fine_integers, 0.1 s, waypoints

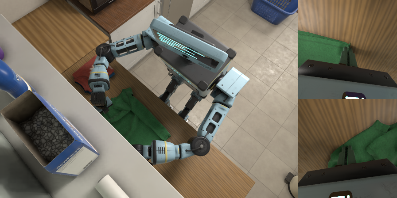R 558 -223 914, 0 1 -100, -99 12 0, 5. L 617 128 914, 0 0 -100, 99 -12 0, 3. Base. Camera 691 258 2134, -29 -26 -92, -69 72 2
55760,-22290,91434,-20820,23447,29,544,61660,12763,91443,23480,20800,25,292,0,0,0

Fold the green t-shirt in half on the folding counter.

55857,-22719,91184,-20858,23511,-38,782,61645,12806,91140,23489,20845,-32,272,3,-2,2
